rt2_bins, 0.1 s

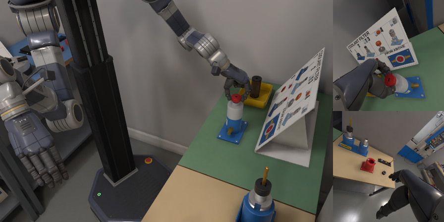R 442 -393 330, 0 0 -100, 100 0 0, 96, tips 15 -12 123, 21 106 124, 4 106 125, -13 107 122, -28 104 102. L 466 287 175, 0 0 -100, -72 -70 0, 32, tips 16 -23 125, 24 -71 126, 7 -70 125, -10 -40 66, -22 -39 59. Base. Camera 992 -455 838, -62 47 -63, 65 75 -7

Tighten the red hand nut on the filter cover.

0 128 128 128 128 128 128 0 128 128 128 128 128 128 128 128 128 128 128 128 128 128 128 128 128 128 126 129 91 216 129 121 124 127 133 126 128 132 126 128 128 128 128 128 128 128 128 128
